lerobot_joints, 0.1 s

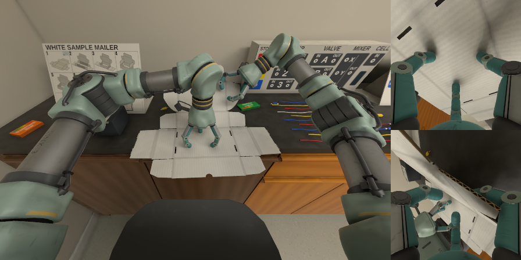R joints 89 30 -59 58 -105 114 -71, 615 -131 105, -2 70 -71, -39 -66 -64, 48, tips 0 -33 133, 27 16 133, -28 16 133. L joints 98 11 -83 98 -122 121 48, 438 -21 17, -1 0 -100, 100 1 -1, 81, tips 0 49 147, 41 -25 146, -41 -24 146. Torso joints 291. Base. Head 0 43. Camera 107 -1 376, 73 0 -68, 0 -100 0
{"right_j1.pos": 88.6, "right_j2.pos": 29.6, "right_j3.pos": -59.1, "right_j4.pos": 58.1, "right_j5.pos": -105.0, "right_j6.pos": 113.6, "right_j7.pos": -70.7, "right_grip.pos": 34, "right_thumb_x.pos": 0.0, "right_thumb_y.pos": -32.8, "right_thumb_z.pos": 133.1, "right_index_x.pos": 27.2, "right_index_y.pos": 15.6, "right_index_z.pos": 133.2, "right_middle_x.pos": -28.3, "right_middle_y.pos": 16.2, "right_middle_z.pos": 132.9, "left_j1.pos": 97.7, "left_j2.pos": 10.5, "left_j3.pos": -82.5, "left_j4.pos": 98.2, "left_j5.pos": -122.1, "left_j6.pos": 120.6, "left_j7.pos": 48.1, "left_grip.pos": 57, "left_thumb_x.pos": 0.0, "left_thumb_y.pos": 49.0, "left_thumb_z.pos": 146.7, "left_index_x.pos": 41.5, "left_index_y.pos": -24.6, "left_index_z.pos": 146.4, "left_middle_x.pos": -41.2, "left_middle_y.pos": -23.8, "left_middle_z.pos": 146.4, "t1.pos": 290.9, "forward.pos": 0.0, "left.pos": 0.0, "turn_left.pos": 0.0, "pan.pos": 0.0, "tilt.pos": 43.0}

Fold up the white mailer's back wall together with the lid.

{"right_j1.pos": 88.5, "right_j2.pos": 28.2, "right_j3.pos": -59.4, "right_j4.pos": 54.9, "right_j5.pos": -105.4, "right_j6.pos": 113.1, "right_j7.pos": -67.9, "right_grip.pos": 34, "right_thumb_x.pos": 0.0, "right_thumb_y.pos": -33.3, "right_thumb_z.pos": 132.5, "right_index_x.pos": 26.7, "right_index_y.pos": 15.9, "right_index_z.pos": 133.0, "right_middle_x.pos": -28.4, "right_middle_y.pos": 16.2, "right_middle_z.pos": 132.8, "left_j1.pos": 99.5, "left_j2.pos": 12.3, "left_j3.pos": -81.9, "left_j4.pos": 99.8, "left_j5.pos": -121.2, "left_j6.pos": 121.6, "left_j7.pos": 48.3, "left_grip.pos": 38, "left_thumb_x.pos": 0.0, "left_thumb_y.pos": 34.5, "left_thumb_z.pos": 144.2, "left_index_x.pos": 24.4, "left_index_y.pos": -14.1, "left_index_z.pos": 142.9, "left_middle_x.pos": -24.2, "left_middle_y.pos": -14.3, "left_middle_z.pos": 142.9, "t1.pos": 290.4, "forward.pos": -0.1, "left.pos": 0.1, "turn_left.pos": 0.0, "pan.pos": 0.0, "tilt.pos": 43.0}
